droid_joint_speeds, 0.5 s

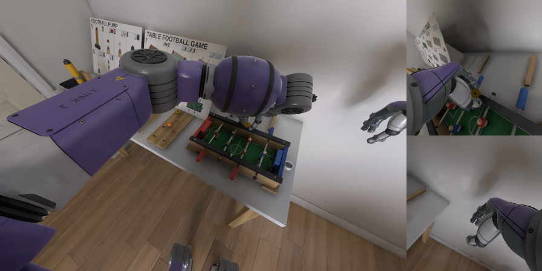R joints 136 78 -106 107 64 -62 52, 541 -394 930, 0 0 -100, 96 -27 0, 34, tips 15 22 124, 23 72 126, 6 72 126, -10 40 66. L joints 116 1 -96 81 53 -100 117, 560 -57 865, 0 -1 -100, -79 -61 0, 26, tips 15 -26 125, 24 -67 126, 6 -67 126, -10 -40 66. Torso joints 362. Base. Head 14 52. Camera 179 18 1235, 60 15 -78, 25 -97 0

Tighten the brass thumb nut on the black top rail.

[0.00, 0.00, 0.00, 0.00, 0.00, 0.01, 0.00, 0.64, 0.000, 0.000, 0.000, 0.000, 0.000, 0.000, 0.000, 0.000, 0.000, 0.000, 0.000, 0.000, 0.07, 0.27, -0.10, 0.37, -0.11, 0.46, -0.54, 0.98, 0.008, -0.074, -0.034, -0.006, 0.037, -0.015, -0.002, 0.035, -0.017, 0.000, 0.000, -0.004, 0.002, 0.000, 0.000, 0.000, 0.00, 0.00]
